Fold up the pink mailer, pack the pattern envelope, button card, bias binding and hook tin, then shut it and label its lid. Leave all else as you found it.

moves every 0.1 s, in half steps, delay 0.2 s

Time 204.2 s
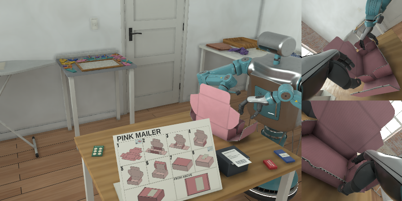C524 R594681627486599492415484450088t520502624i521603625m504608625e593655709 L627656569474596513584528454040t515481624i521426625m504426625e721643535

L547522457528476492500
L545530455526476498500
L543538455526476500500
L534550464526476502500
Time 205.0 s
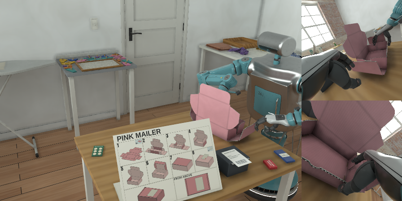C524 R594681627486599492415484450088t520502624i521603625m504608625e593655709 L642670554468586540594535499040t515481624i521426625m504426625e750640538

L498520502
hold
hold
hold
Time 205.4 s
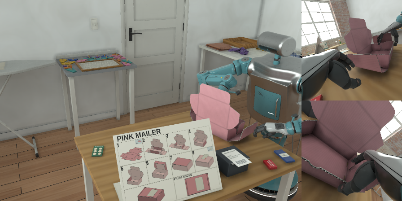C524 R594681627486599492415484450088t520502624i521603625m504608625e593655709 L642678555463581546593536510040t515481624i521426625m504426625e752642538

hold
L500500502
L500500502502500500500
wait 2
Rt499495500i500501500
Rt498492501
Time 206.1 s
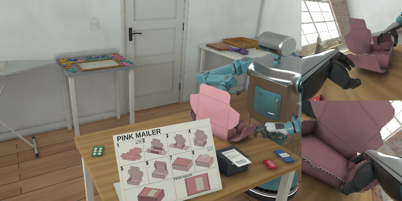C524 R594681627486599492415484450089t520502624i521603625m504608625e593655709 L642678556463581546593536511040t515481624i521426625m504426625e752642539

Rt498496501
Rt498492499i500499500m500501500
Rt498488497m500500501
Rm500499500
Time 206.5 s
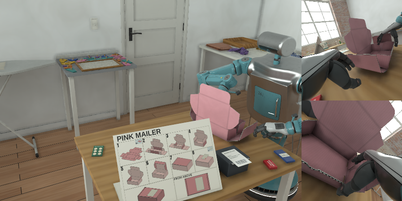C524 R594681627486599492415484450096t518495624i521604625m504608625e593655709 L642678556463581546593536511040t515481624i521426625m504426625e752642539

Rt499491497i500501500m500499500
Rt500497499
hold
Rt501501500
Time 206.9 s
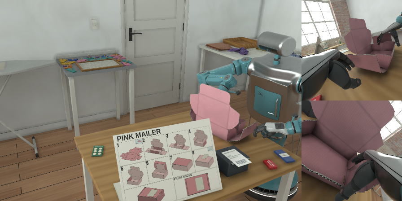C524 R594681627486599492415484450096t516483621i521603625m504608625e593655709 L642678556463581546593536511040t515481624i521426625m504426625e752642539

hold
Rt500501500
hold
hold
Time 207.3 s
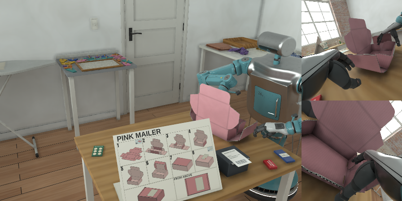C524 R594681627486599492415484450096t517483621i521604625m504608624e593655709 L642678556463581546593536511040t515481624i521426625m504426625e752642539

R498496498505500490500
R498490498511500479500e495480490
R496488496512502475500
R496488496510506475500
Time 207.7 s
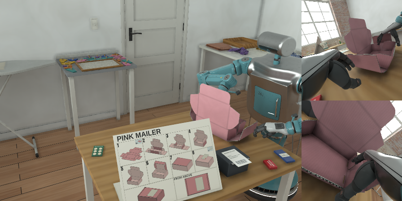C524 R594680627488599493415486450096t517484621i521604625m504608624e593655709 L642678556463581546593536510040t515481624i521426625m504426625e752642539

R499492490509516479500
R503494486505526486500e499482460
R503498484503530492500e498474464
R501500486500528498500e500474468 L500498500
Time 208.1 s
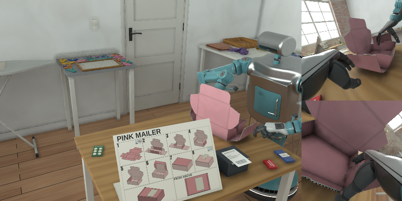C524 R594678626505600500411504454096t517484621i521604625m504608624e593651704 L642678556463581546593536511040t515481624i521426625m504426625e752642539

R501502488500522502500e500478476
R501504492500516502500e501484482
R502504496500510502500e499492490
R500502498
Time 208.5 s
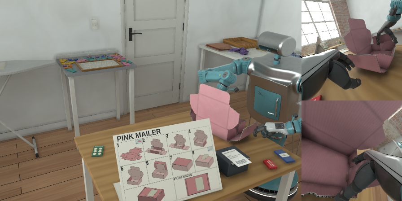C524 R594677623507600500404507473096t517484621i521604625m504607624e592646697 L642678556463581546593536510040t515481624i521426625m504426625e752642539

hold
Rm500501500
R500502498500502498500
R499502492500514498500e503490486
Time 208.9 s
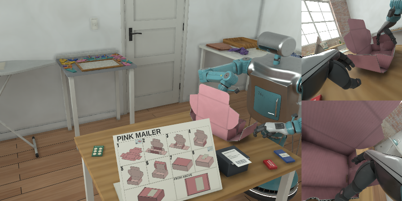C524 R594677622506600500403505477096t517484621i521604625m504607625e592644696 L642678556463581546593536511040t515481624i521426625m504426625e752642538

R501502484500528500500t500501501e506478470
R501502480500536502500t499501501e507472459
R499504482500534502500t500502501e508474461
R497506490500522500500e505482480
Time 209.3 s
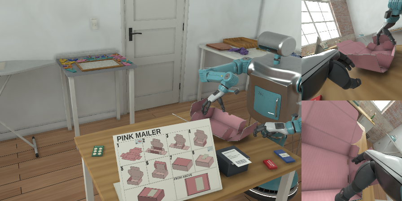C524 R594678621506600499401506487096t516484621i521604625m504608625e593642692 L642678556463581546593536510040t515481624i521426625m504426625e752642539

R498506496498508498500e500488496
hold
hold
hold
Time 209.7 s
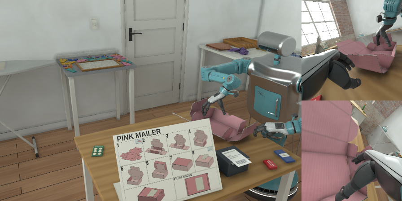C524 R594679618506600498400506504096t516485622i521604625m504608625e594638687 L642678556463581546593536510040t515481624i521426625m504426625e752642539

hold
hold
hold
R502500500
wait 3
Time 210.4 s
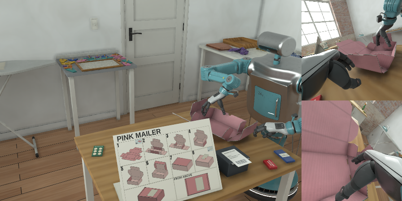C524 R594679618506600497400506504096t516485622i521604625m504608625e594638688 L642678556463581546593536511040t515481624i521426625m504426625e752642539

Rt502509502
hold
Rt501509501
Rt501508500
hold
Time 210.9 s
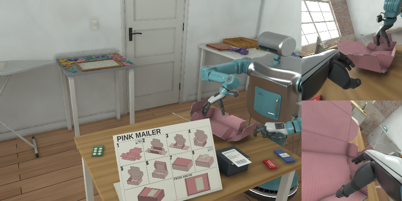C524 R594679618506600497400506504096t518494624i521604625m504608625e594638687 L642678556463581546593536511040t515481624i521426625m504426625e752642539

Rt500503500
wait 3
R498468500500498498500t497491500m500496501e496464502
R494440500500492500500t497489499i500502499m500498501e494430506
R484440499502482500500t498490498e495430516
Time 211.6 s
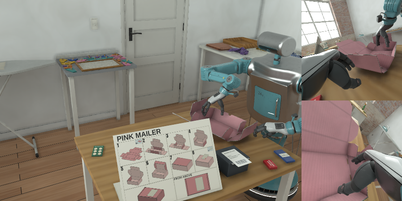C524 R594679618507600498400507503091t518499624i521604625m504608625e594638687 L642678556463581546593536511040t515481624i521426625m504426625e752642539

R476462498502470500500t499496499e494458526
R470478498500466500500e492482533
R470490496500466500500e492494531
R470494496500466500500
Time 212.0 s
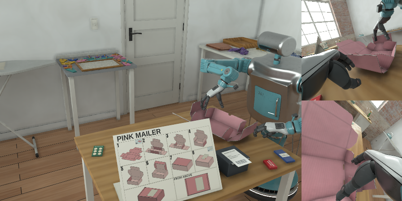C524 R591668618507600500401507488096t515488623i521602625m504606625e592626691 L642678556463581546593536510040t515481624i521426625m504426625e753642539

R470496496502464500500
R468496496500464502500
R468500494500466502500e495516520
R465506490500472500500
